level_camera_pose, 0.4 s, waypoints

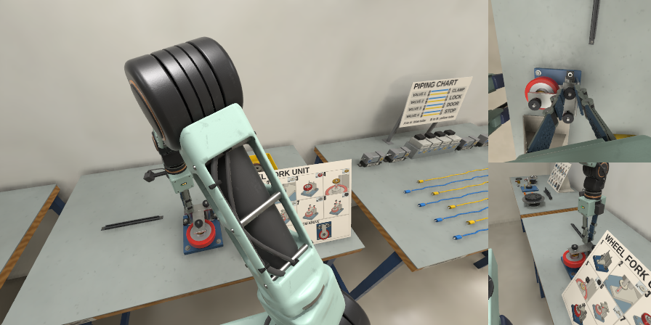R -202 586 440, 0 100 0, -53 0 85, 25. Base. Camera 716, 0 66 75, 100 0 0
R450647360500600500447500585025 B500500500

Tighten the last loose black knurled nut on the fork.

R450646360500600500491500600015
